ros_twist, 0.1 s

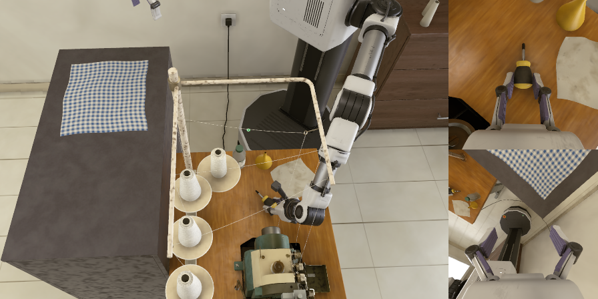R 584 -276 469, 0 9 -100, -5 -100 -9, 96. L 637 320 22, -8 -59 -81, -99 13 0, 35. Camera 1110 535 1196, -38 -36 -85, -68 73 0

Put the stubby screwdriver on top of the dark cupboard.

right_twist: {linear: {x: 0.000, y: 0.000, z: 0.000}, angular: {x: 0.00, y: 0.00, z: 0.00}}
right_gripper: {position: 0.096}
left_twist: {linear: {x: -0.009, y: -0.013, z: 0.128}, angular: {x: -0.02, y: 0.03, z: 0.07}}
left_gripper: {position: 0.025}
